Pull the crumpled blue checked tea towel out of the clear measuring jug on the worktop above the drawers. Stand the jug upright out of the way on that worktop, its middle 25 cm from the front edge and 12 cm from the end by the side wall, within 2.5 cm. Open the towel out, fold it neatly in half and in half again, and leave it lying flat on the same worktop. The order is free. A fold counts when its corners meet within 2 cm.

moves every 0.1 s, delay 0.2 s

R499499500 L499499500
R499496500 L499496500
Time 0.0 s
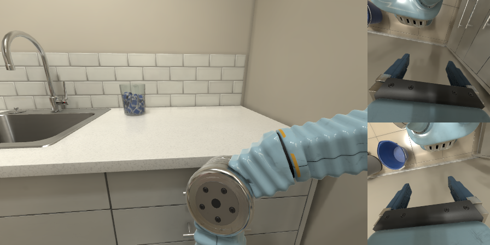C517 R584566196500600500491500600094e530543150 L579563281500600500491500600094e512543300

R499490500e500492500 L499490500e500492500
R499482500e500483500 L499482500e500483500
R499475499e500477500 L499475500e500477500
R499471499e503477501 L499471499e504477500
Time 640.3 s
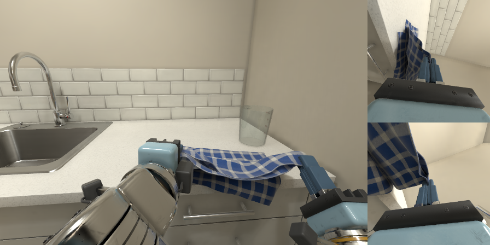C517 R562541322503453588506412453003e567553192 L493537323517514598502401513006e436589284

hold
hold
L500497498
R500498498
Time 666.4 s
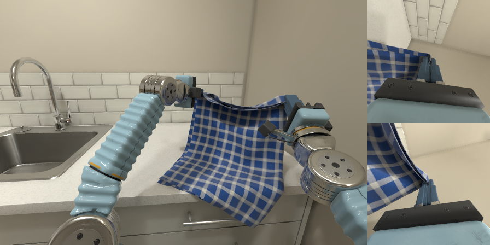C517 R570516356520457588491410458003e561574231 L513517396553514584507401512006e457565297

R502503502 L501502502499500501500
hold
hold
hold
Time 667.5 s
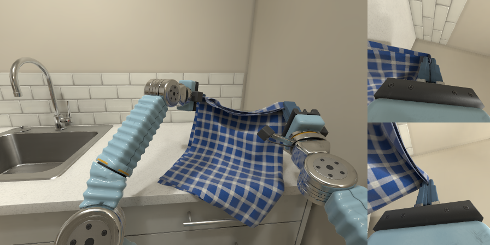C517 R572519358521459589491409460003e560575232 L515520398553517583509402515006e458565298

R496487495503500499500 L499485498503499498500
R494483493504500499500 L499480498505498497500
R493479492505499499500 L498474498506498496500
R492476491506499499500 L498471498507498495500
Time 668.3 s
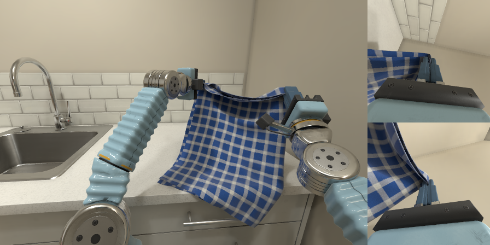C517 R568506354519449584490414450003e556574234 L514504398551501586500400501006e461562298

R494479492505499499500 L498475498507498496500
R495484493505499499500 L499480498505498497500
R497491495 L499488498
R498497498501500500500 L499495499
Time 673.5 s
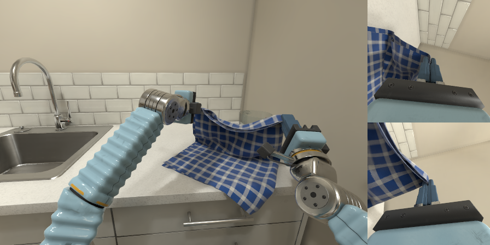C517 R568529352517461591493408462003e559560218 L508529382543519588508402517006e450568275

R495524480498496500500 L488520458498494501500e495514456
R495525478497496501500 L488521457498494501500
R495526477497496501500 L489521456498494500500
R495526477497496500500 L490521456498494500500
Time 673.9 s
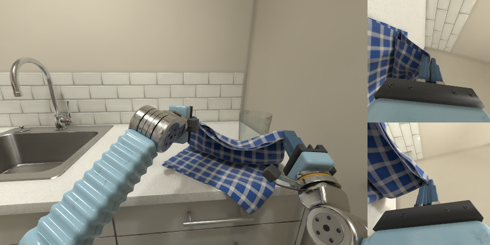C517 R567539344512464593495407464003e564558209 L503537366534521592507402520006e448574256

R496526478498496500500 L490521457498494501500
R496525479498497500500 L490521459498495501500
R496525480499497500500 L490520461498495500500
R495523481500497500500 L491519464497496500500
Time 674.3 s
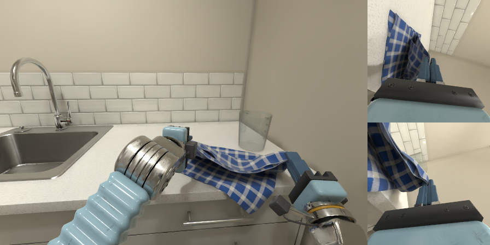C517 R565551335507468594498405468003e569557200 L499546348525523594506403522006e448583240

R497518486501498500500 L494514472497497501500
R498511491502499500500 L499511482497499502500e489516504
R498509494502499500500 L500509488e462524551
R498509494 L496506489499499499500e457526567
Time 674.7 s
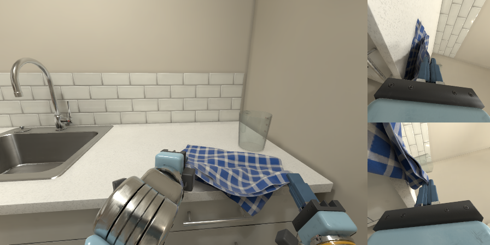C517 R563559329504467594499406467003e572558197 L496553336520525595505403525006e448591233

R498508494501499500500 L493504489500498499500e473520547
R499510491502499500500 L496507484499497500500e484514535
R498513489502498500500 L497510481e487514534
R498511491502499500500 L497509484499498500500e490511530
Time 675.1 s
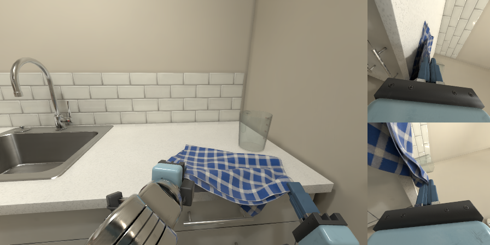C517 R563563326503465594499406465003e574559196 L495557331519526595505404526006e435601253

R499507494502499500500 L497506489e494507520
R499503497 L499502494e498501511
hold
hold
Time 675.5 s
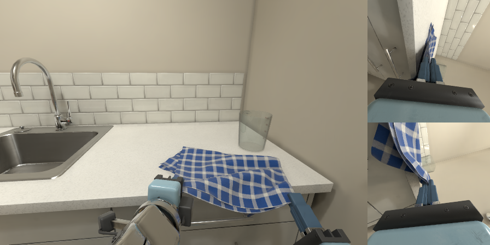C517 R562568323502463593500407463003e576561196 L494560325517527595505404527006e432604262

R500499499
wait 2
R500500499501500500510
R500502499501500500517
R500505499502500500500
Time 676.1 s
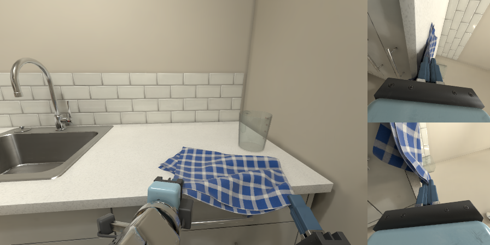C517 R562568323502463593500407463003e576561196 L494561325517528595505404527006e432604262

R500508498503500500506
R500511497503500500500e504506507
R500512495503499500500
R498511492
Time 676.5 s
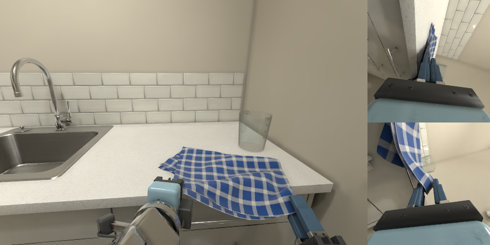C517 R562571323502460592500408460026e578563198 L494561325517528595505404527006e432604262

R499511489501498500500
R496510486499496500500
R494508484498495501500
R488504482496493501500
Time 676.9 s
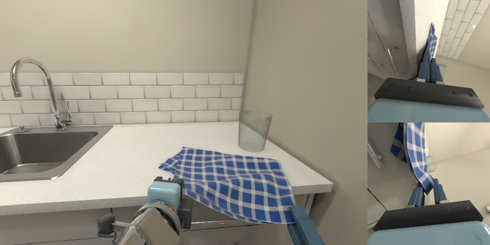C517 R561576320500458591501409458026e580565197 L494561325517528595505404527006e432604262

R482500481494490502500
R477496481492487503500
R473493482491485504497
R470492484491484504497
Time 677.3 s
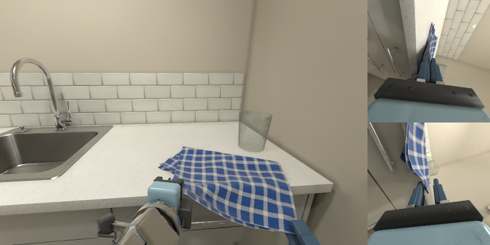C517 R556578313490464593507407465026e580562188 L494561325517527595505404527006e432604262

R468491486491484504500e496494481
R468491489492485505500
R468491492492485505500
R468491495492485505500
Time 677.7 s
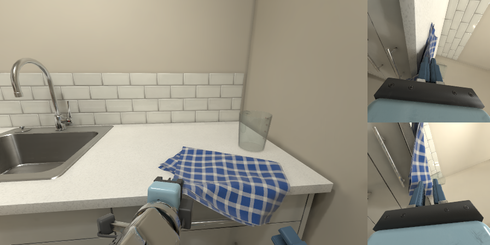C517 R544575307472475593519404480023e578559180 L494561325517527595505404527006e432604262

R468491496492486505500
R470492497493488504497
R474493497494489504500
R481494497495492503500
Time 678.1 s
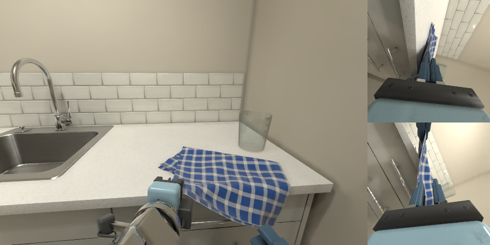C517 R531573305456482588529404495021e581562180 L494561325517527595505404527006e432604262

R489496498497495501500e505506503
R494497499498497500500e502502501
R498498499e501501501
Re501500500
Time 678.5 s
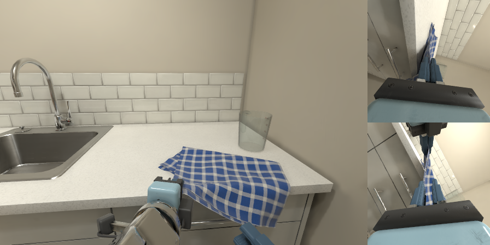C517 R524571304448486584532405504020e584564182 L494560325517527595505404527006e432604262

hold
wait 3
R499499500
hold
hold
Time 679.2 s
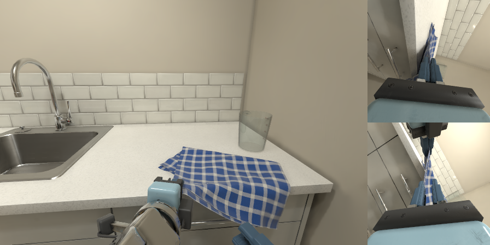C517 R524571304447487584532405505020e584565182 L494561325517527595505404527006e432604262

hold
hold
R499498500 L500499499500501500500e499501506
R497497500498501501503 L500499499500502500500e498502514
R494495500496501501500 L500499500500504500500e496506519
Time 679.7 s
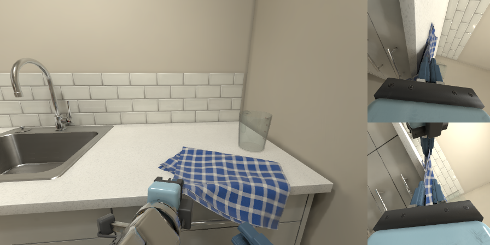C517 R524571305447487584532405505020e584564182 L494561325517527595505404527006e432604263

R492493500495501502500 L500498500500506500500e496507522
R491492501494502502500 L501498500500508500500e497507524
R490492502493502502504 L501499501500508500500e498507525
R490492502492503502500 L501499501500508500500
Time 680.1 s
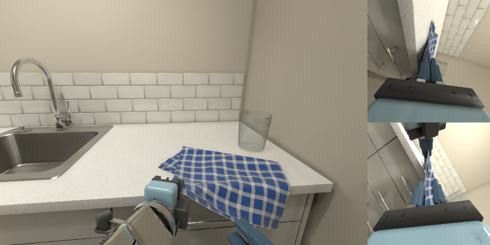C517 R521569305449491586534407510023e580561181 L494560325525527593507404526006e430607271

R490491502491503503500 L501499501500509500500
R489491502491503503500 L501498500500508500500
R489492503491504503500 L502499499500506500500
R489493505491505502500
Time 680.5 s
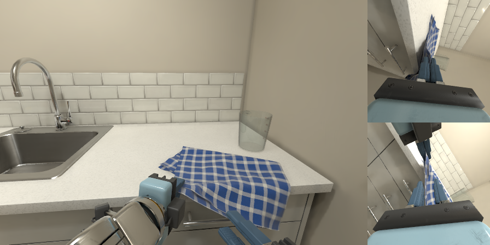C517 R517566306453500588538410520027e574556181 L494560326535527590510404526006e430610278

R489493506490505502503 L500498499500502500500
R489493507490505502500
R489494508490505502500
R490495507491505502500 L501499499500501500500
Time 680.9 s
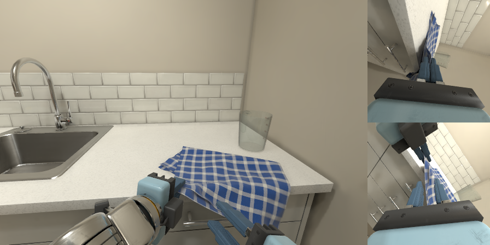C517 R512564309458511590543415530030e565550181 L495560326538528588511404525006e430611280

R492495505492505502500
R495495503495504501500
R496496502497503501500
hold
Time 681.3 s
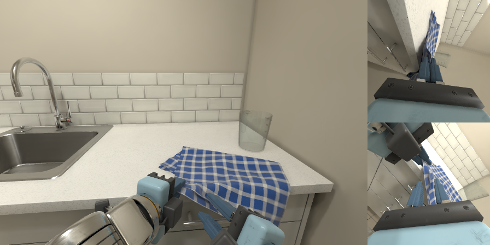C517 R509562312464520591547419536030e557546183 L495560326539527588511404525006e430611280

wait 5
R501499499
hold
hold
hold
R501497500
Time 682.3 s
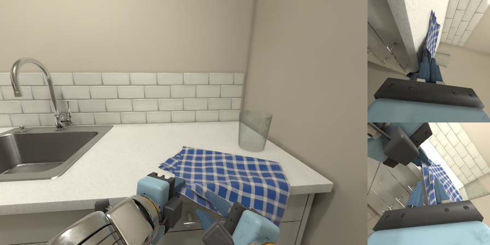C517 R508562312465520591548420536030e555546183 L495560326539527588511404525006e430611280

R503496502
R504495503
R504494504
R503494505
R502495506
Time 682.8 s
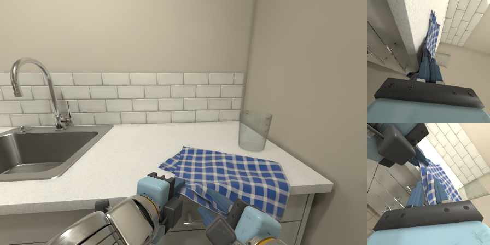C517 R510561314465521591548420536030e557547184 L495560326539527588511404525006e430611280

R502497507
R502498507
R500499506500500500500
R498501505
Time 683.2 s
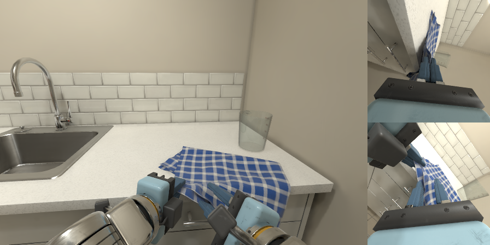C517 R510560317465521591548420536030e557547187 L495560326539528588511404525006e430611280

R497503503
R498503503
R497503502
R498503501
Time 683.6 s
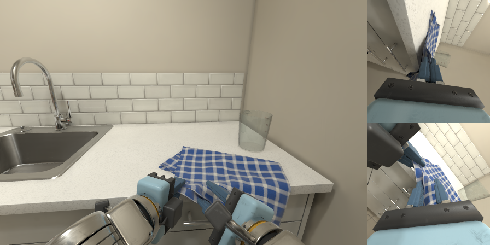C517 R509561319465521591548420537030e556547189 L495560326539528588511404525006e430611280

R498502500
R499501500
R499499500
hold
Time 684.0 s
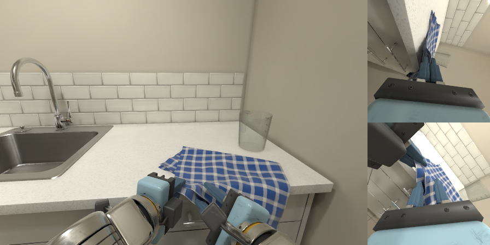C517 R508563319465521591548420537030e555547190 L495560326539528588511404525006e430611280

hold
R500499499
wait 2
R500498500501500500500
R500498501503499501500
R500499501505499502500
R500499502506499503500
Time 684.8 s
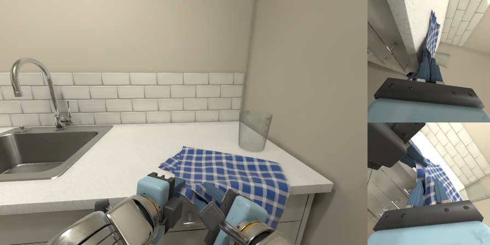C517 R508562320465520591548420536030e555547191 L495560326539528588511404525006e430611280

R499498502507498503500
R499498503508498502500
R501497503510498502500
R501496503510498503500e501502506
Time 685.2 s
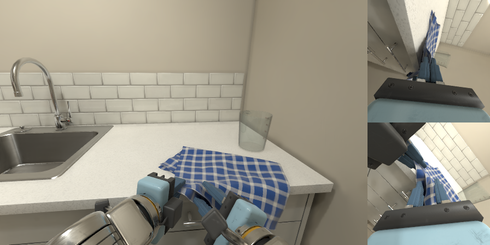C517 R508563321462511592550419530030e555547192 L495560326539528588511404525006e430611280

R502497503509498503500e502502507
R502497503509498502497
R502497503508499501500
R502497502508499501500
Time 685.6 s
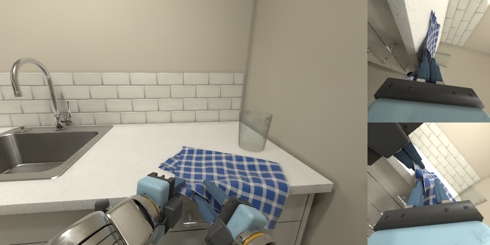C517 R508562323459498591552417521030e556548195 L495561326539528588511404525006e430611280

R501497502507499501500
R501498502505499501500
hold
hold
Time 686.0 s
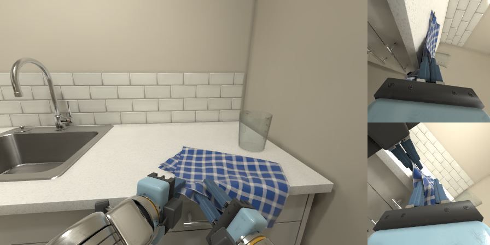C517 R509561324458488590553416513027e557550197 L495561326539528588511404525006e430611280

hold
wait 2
R500499499501500500495
R500500499501500500488
R499501499
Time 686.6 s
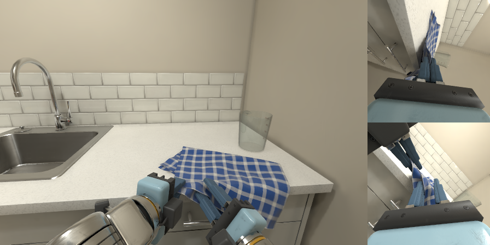C517 R509561324458487590553416512026e558550198 L495561326539527588511404525006e430611280

R499501499500500501494
R498502499
R498502499500500500492
R498502499
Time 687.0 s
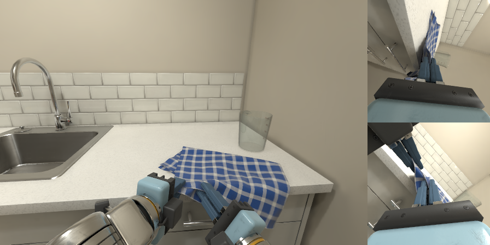C517 R508562324458486590553416512008e557550198 L495561326539528588511404525006e430611280

R499501499
hold
hold
hold
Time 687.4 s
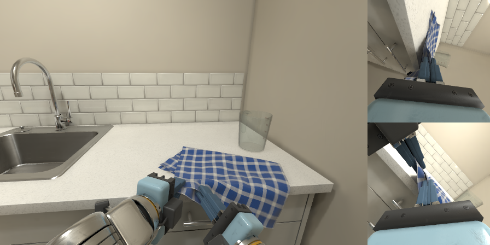C517 R507563324458486590553416512002e557550198 L495561326539528588511404525006e430611280

R500499499
R500499498
hold
R501498498500500499500
R501498498501501498500
R501497497502501496500
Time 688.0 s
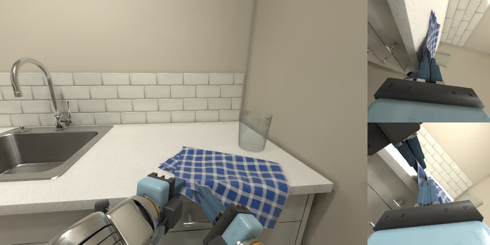C517 R507563324458486590553416512002e557550198 L495561326539527588511404525006e430611280

R501497496502501495500
R502496496502500495500
R501497496502500496500
R501497497502500497500
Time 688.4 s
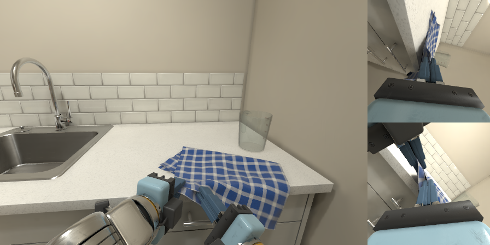C517 R508563323458487590548413509002e556549197 L495561326539527588511404525006e430611280

hold
hold
hold
R501497499501501497500
R501495499501501493500
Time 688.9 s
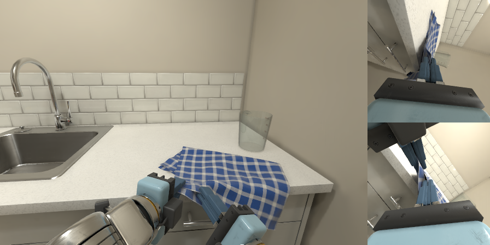C517 R508562322458486590545411508002e556549196 L495561326539528588511404525006e430611280

R501494498501501489500
R501493498502501487500
R501493499502502486500e492496494
R501493499502501486500e492496495 L500498499500500500510
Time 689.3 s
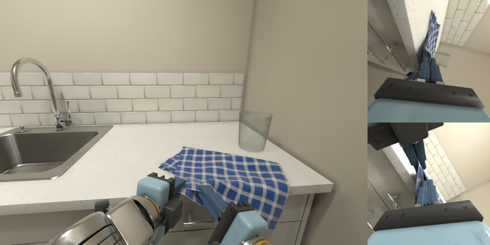C517 R508561322458490590533406506002e555548194 L495561326539527588511404525006e430611280

R500493499501501488500e495497496 L500498499500500500507
R501494499501501490500 L501498500
R501496499501500494500 L501497500
L501496500500500500504
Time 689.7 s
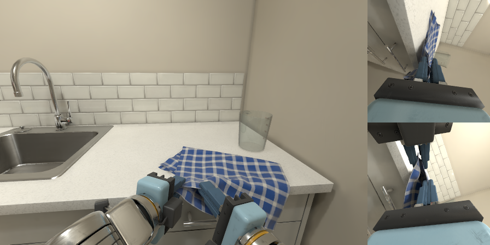C517 R508558322458496591517401503002e553546192 L495560326539528588511404525013e430611280

L501495500
R500498499500500500500 L501495500500500500505
hold
L500497499
